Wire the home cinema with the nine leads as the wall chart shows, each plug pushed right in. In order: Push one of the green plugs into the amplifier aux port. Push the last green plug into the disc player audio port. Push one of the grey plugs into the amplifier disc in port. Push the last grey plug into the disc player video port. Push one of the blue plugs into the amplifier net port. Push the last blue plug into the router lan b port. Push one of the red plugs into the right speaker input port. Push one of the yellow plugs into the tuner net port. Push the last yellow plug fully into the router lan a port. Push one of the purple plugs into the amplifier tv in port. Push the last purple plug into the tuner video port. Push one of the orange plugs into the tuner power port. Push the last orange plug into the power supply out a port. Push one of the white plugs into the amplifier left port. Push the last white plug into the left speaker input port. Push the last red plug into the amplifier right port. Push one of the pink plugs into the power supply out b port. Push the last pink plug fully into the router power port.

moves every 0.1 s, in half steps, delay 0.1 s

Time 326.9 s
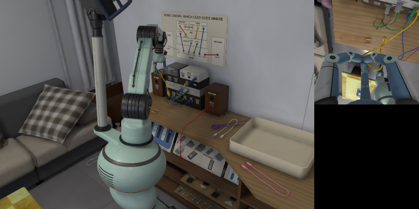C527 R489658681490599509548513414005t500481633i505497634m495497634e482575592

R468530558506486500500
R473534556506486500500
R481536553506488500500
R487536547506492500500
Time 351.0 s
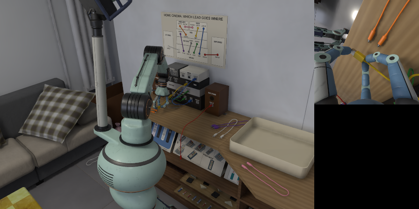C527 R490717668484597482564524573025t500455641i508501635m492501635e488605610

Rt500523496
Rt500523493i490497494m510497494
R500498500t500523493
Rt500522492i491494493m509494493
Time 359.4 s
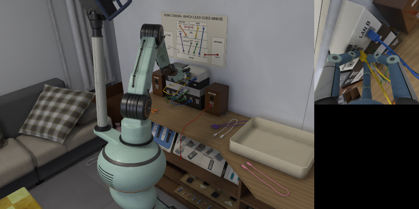C527 R538672680556560557460580455013t500475646i508505637m493505637e489572586

R513498512t500499501
hold
hold
Rt500499500
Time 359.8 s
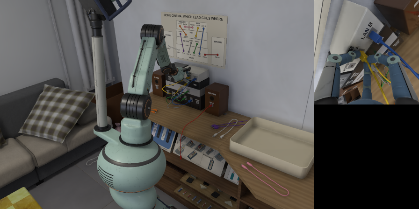C527 R539672680556561557460580455013t500475646i508506637m493506637e489572586

Rt500500499
Rt500501499
hold
R508498507
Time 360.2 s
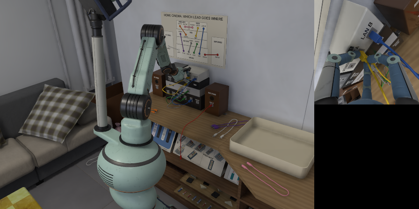C527 R539672680556561557460579455013t500475645i507506636m493506637e489572586

Rt500492502i494495495m506495495
Rt500495499i486490487m514490487
Rt500505496i479486478m521486478
R502488501t500510490i476484476m524484476
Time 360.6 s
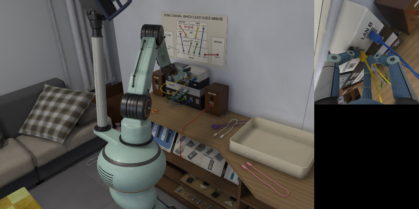C527 R539672681556560557460580455011t500474644i505505635m495505635e489572586

R493474491t500506493i480487483m520487482
R482456475504502502500t500505494i483490486m518490486
R471438456509506506500t500504493i487492489m515492488
R475438440514520512500t500501496i500502497m501502497
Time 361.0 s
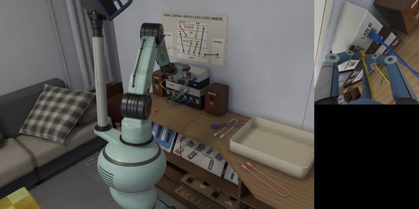C527 R536667677556560557458580457005t500479636i504500635m494500636e487566580

R486450434516532519500t500502497i515512497m487512496
R497468438516540524500i516514496m485513495
R507480447518544525500i512509498m486511495
R513490453518544525500i503502501m494504499
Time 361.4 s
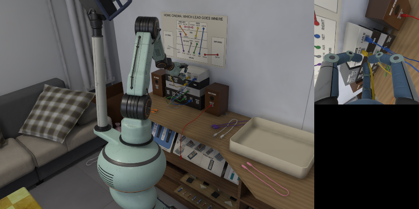C527 R534658665560561552442578476018t500481633i514508632m486508632e484560571

R515494457516544524500m501499501
R517498459517546522500i498498501m504497502
R516498461518546520500
R517498464518546520500
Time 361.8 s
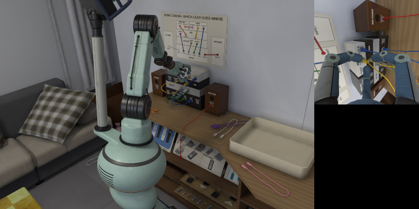C527 R537656655564565540426567508024t500481632i517511633m481511632e483557567

R517496464518546520500
R519500464518544520500
R520502463516546519500
R521504465516546519500
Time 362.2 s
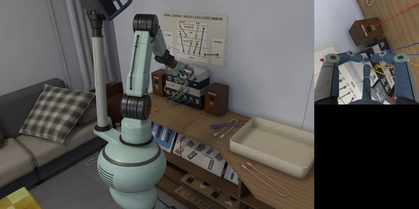C527 R541656647565571528426552542022t500481632i516510633m483510632e483556565

R522506468516548519500
R524510469514548519500
R522514472513546516500
R524518473513548516500
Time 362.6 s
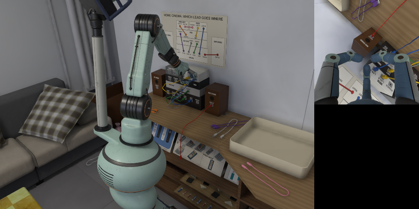C527 R546658638561578512443533575022t500481632i516510633m483510632e486557565

R526522474513548516500
R528526475513548516500
R527528476513548516500
R529534477510548517500
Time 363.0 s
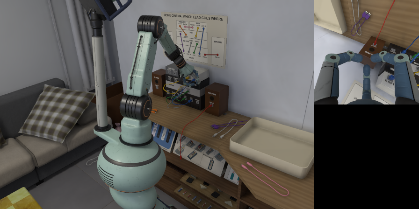C527 R550663633555584501467521592022t500481632i516510633m483510632e489559567

R531536478508548516500
R532538479509548515500
R532538481509548515500
R530538480509550515500
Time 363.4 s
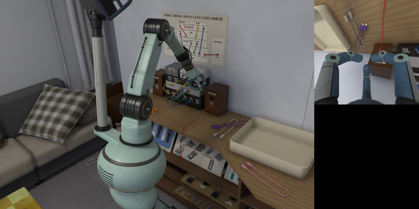C527 R557672627541591489505510599022t500481632i516510633m483510632e498565573

R532540479511550515500
R532540479510548513500
R531540478510548513500
R529540477509550515500
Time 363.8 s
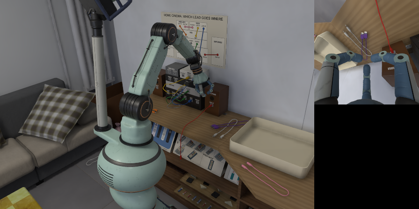C527 R563680623527595483537506593022t500481632i516510633m483510632e504570575

R531540478509550515500
R532540479509548515500
R531538478509548515500
R531542478509550515500
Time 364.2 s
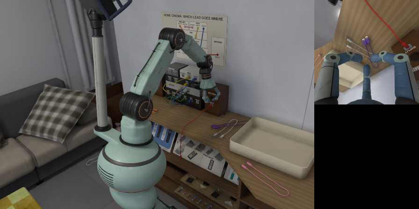C527 R569688618510598483568506573022t500481632i516510633m483510632e514577576

R531546476509550515500
R531552476507548516500
R531554478507546516500
R527560481507542516500
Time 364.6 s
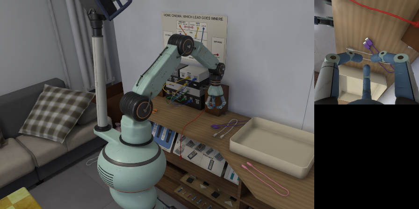C527 R576700613491599489591513540022t500481632i516510633m483510632e527589575

R525562482505536513500
R519562484502528512500
R513558490503520510500
R507550494501514507500
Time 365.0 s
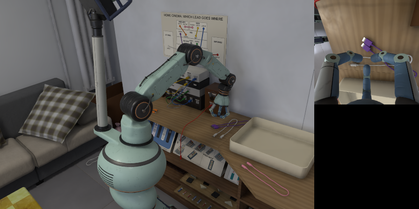C527 R580712609480598495596521518022t500481632i516510633m483510632e534598574

R504538495500510504500
R503520497
hold
hold
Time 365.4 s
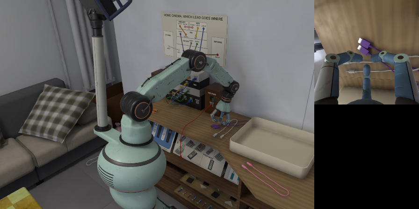C527 R581720608476597497596524511022t500481632i516510633m483510632e538605574

Rt500494504
Rt500477509
Rt500477508
Rt500478504
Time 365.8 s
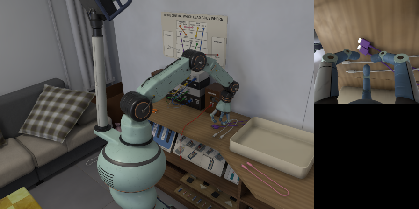C527 R581720608476597497596524511031t500467639i516510633m483510632e538605574

Rt500488502
hold
hold
Rt500500499
Rt500501499
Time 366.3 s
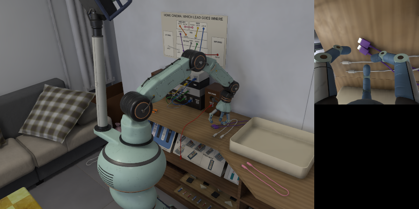C527 R581720608476597497596524511041t500452641i516510633m483510632e538605574

Rt500502498
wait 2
R499484502500502500500
R497464503503506499500
R491440505504512495500
R487424510506518491500
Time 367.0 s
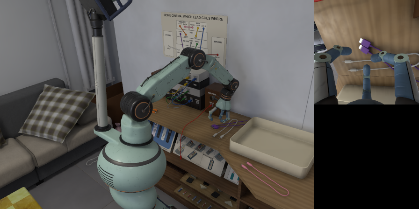C527 R581715609477597499597523508041t500453640i516510633m483510632e537602573

R479412515508530490500
R473410519512542492500
R470420520514548493500
R468436519513550495500
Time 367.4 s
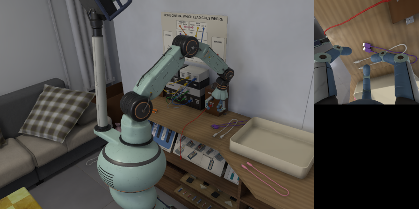C527 R576696613485598511598516485041t500453640i516510633m483510632e528585569

R468448521512550496500
R468454521512548498500
R465458522513548501500
R465460522514550502500
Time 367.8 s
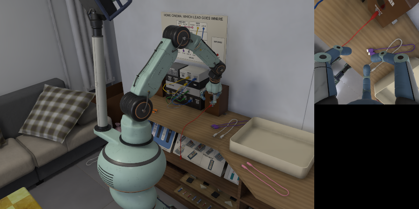C527 R569685618495597524586517452041t500453640i516510633m483510632e518572564

R468460521516550502500
R467462523516548502500
R467462523516548504500
R465460522517548505500
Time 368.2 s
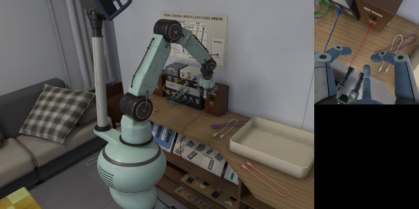C527 R562676623505593535562525426041t500453640i516510633m483510632e508563560

R465462522517546505500
R465462522519546506500
R466464525520546508500
R467466528522544509500
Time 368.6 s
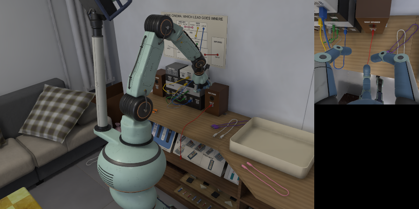C527 R555668628515588545531538413041t500453640i516510633m483510632e498557556

R466466531522544509500
R462466541524542505500
R453466563523524490500
R445466583522510477500
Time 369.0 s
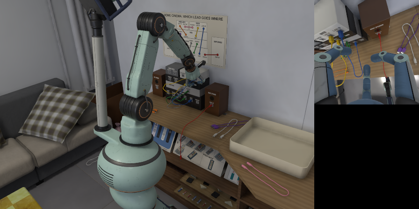C527 R547660637527580553502554416041t500453640i516510633m483510632e490553553

R446472590523510475500
R454482587524518484500
R465488574528526501500
R475496557529532514500
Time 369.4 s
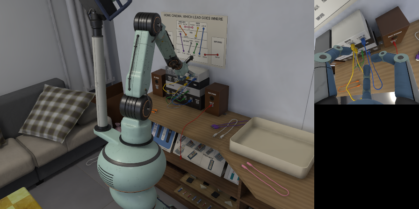C527 R537655657545565561499569428041t500453640i516510633m484510632e485554560

R481502546529534518500
R484506545527534518500
R486514544524530516500
R490520541520526515500
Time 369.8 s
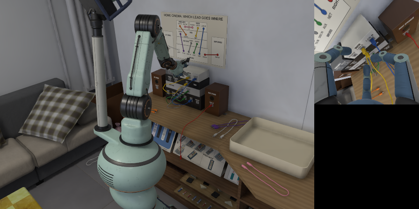C527 R534656667553559561473580446041t500453640i516510633m484510632e485558568

R496526537517522511500
R499530534511516509500
R502530527506510507500
R501524518
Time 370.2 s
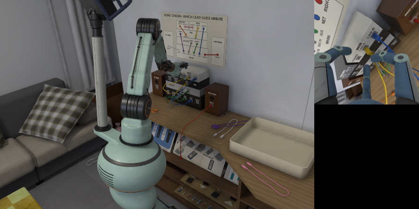C527 R533662674556557560461582457041t500453640i516510633m483510632e485563576

R501514509502502501500
hold
hold
hold
R505506504
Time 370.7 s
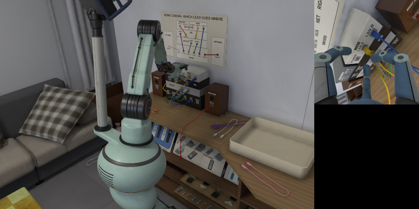C527 R533664675557557559460582459041t500453640i516510633m484510632e486565579

R510512508498500499500
R513518512
R513522512
R511522509501500498500
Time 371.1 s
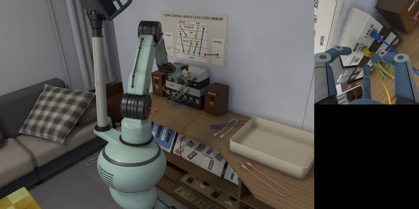C527 R535666677557558559460582458041t500453640i516510633m484510632e487567582

R509520506
R505516504
R503510503
R502506501
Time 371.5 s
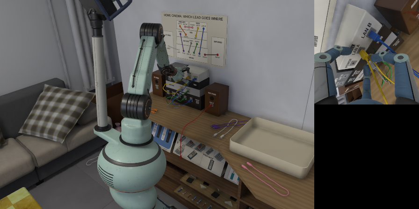C527 R537671678557557559461582458041t500453640i516510633m484510632e488570585

hold
hold
hold
Ri493496502m507496502
hold
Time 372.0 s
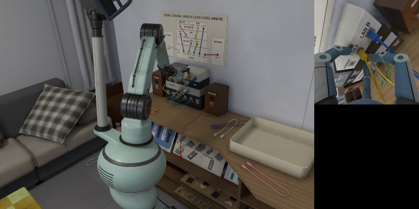C527 R537671679557557559461582459040t500453640i516510633m484510632e488571585

Ri493496501m507496501
Ri491495498m508495498
Ri491494496m509494497
Ri490494496m509494497
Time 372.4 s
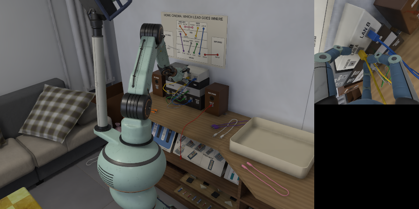C527 R537671679557557559461582459027t500453640i507504634m492505634e488571585

Ri490495495m510495496
Rt500499501i488496494m511496495
Ri488497493m512496494
Rt500499501
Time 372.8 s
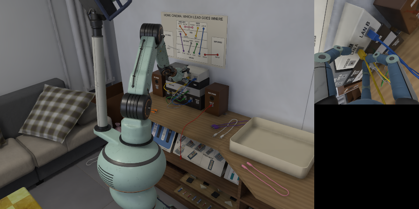C527 R537671678557557559461582458025t500452641i507501635m493502635e488571585

Rt500499501m512497493
hold
hold
R506498507
R509498510
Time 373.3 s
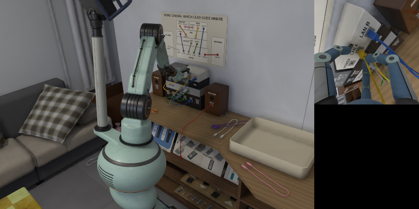C527 R537671678557557559461582458026t500451642i507501635m493502635e488571585

R512498513
R515500517
R515500517t500501498
R516502515t500498498
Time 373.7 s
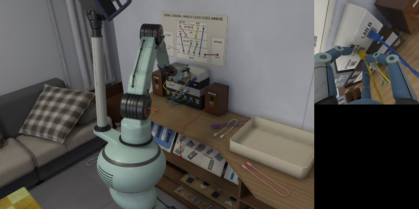C527 R537671679557557559461582459024t500454641i507501634m493502634e489571586

Rt500495497
Rt500494497
R513500512t500495498
hold
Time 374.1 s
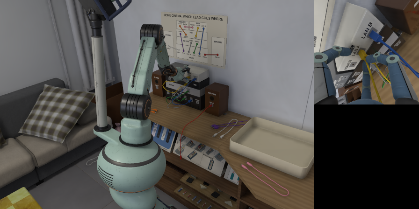C527 R538671680557557559461582459026t500452636i507502634m493503634e489572586

Rt500502506
R510500508t500507508
R508500507t500506508
R507504505t500508506
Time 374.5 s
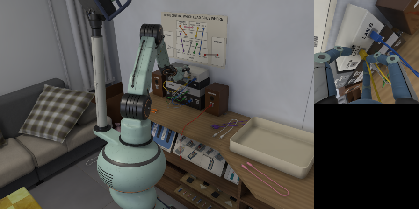C527 R538671680558556559461583459023t500456641i507503635m493504635e489571586

R504502502t500500502
R504502502t500493498
R502502501
R502500501
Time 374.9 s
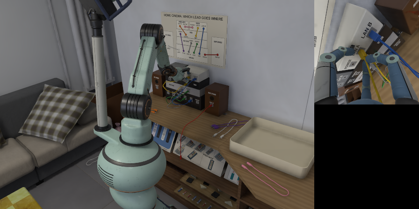C527 R537671679557557559461582459023t500456642i507501635m493502635e488571586

Rt500497499
Rt500498499
Rt500497498m512496493
Rt500501500i507504506m493504506
Rt500501501i506504506m494504506
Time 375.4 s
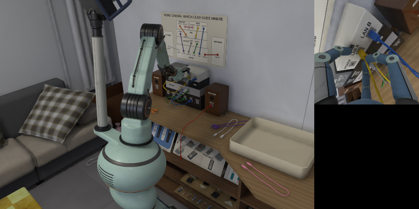C527 R537671679557557559461582459025t500453640i508502636m493502635e488571585

Ri507505506m493505506
Ri503503504m497502504
Ri501501503
Ri499499501m501499501
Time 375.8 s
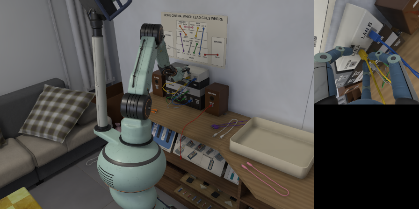C527 R538671679557557559461582459034t500456641i514506643m486506642e488571585

hold
hold
hold
hold
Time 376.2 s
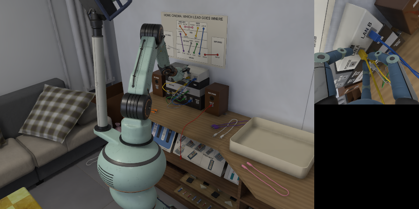C527 R538671679557557559461582459031t500457641i513505643m487505642e489571585

hold
hold
R494488493500498500500
R485476483498496499500
